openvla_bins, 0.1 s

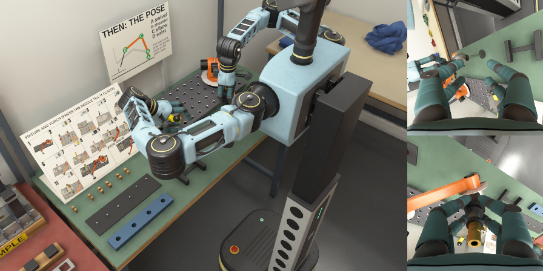R 88 -148 1381, 1 71 71, -24 69 -69, 10, tips 19 -14 129, 19 13 129, -19 12 129, -19 -13 129. L -76 -52 1269, 69 27 67, -59 74 31, 38, tips 18 27 131, 19 -27 131, -19 -27 131, -19 27 131. Base. Camera 1987, -1 -71 -70

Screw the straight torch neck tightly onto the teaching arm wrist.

128 127 128 129 116 116 41 128 126 128 128 131 129 128 131 128 128 125 128 128 128 128 128 128 128 88 128 128 128 128 128 128 128 128 128 128 128 128 128 128 128
